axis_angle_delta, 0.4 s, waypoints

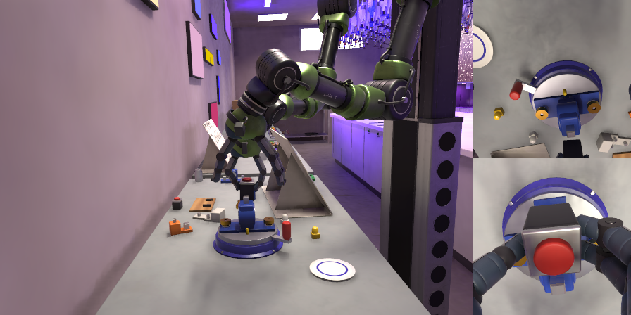R 542 89 150, 0 -1 -100, -95 30 0, 33, tips 0 -25 144, 12 25 147, -12 25 147. L 601 321 233, 0 0 -100, 86 -50 0, 126, tips 0 75 145, 12 -74 147, -12 -74 147. Base. Camera 797 1049 415, -23 -96 -18, -97 24 -4

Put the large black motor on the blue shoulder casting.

right position: 0.2 0.7 0.1; rotation: 0.19 -0.11 0.98 2.0; gripper: 1.9; thumb: 0.0 2.7 -1.2; index: 0.0 -2.4 -0.9; middle: 0.0 -2.4 -0.9
left position: 0.0 0.0 0.0
